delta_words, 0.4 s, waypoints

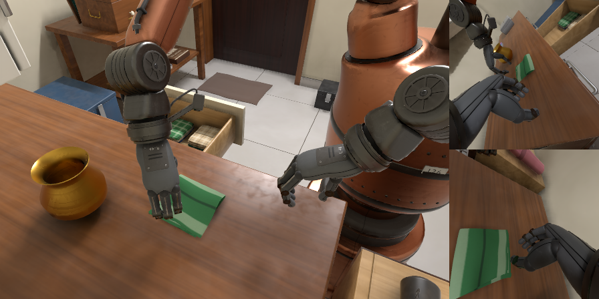R -92 393 309, -3 99 12, 25 12 -96, 27, tips 13 20 104, 18 59 105, 4 59 105, -10 59 102. L 131 366 299, 0 100 1, 99 0 -17, 36, tips 12 -15 104, 17 -64 105, 3 -64 105, -11 -64 102. Camera 1319, 0 67 74, 100 1 0

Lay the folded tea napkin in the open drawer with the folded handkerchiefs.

R right 6 down 1 away 5 tipnear 3 ccw 17 tipright 1 open 1t500499500i500500500m500500500r499499500 L right 0 open 1t500500500i500500500m500500500r499501500
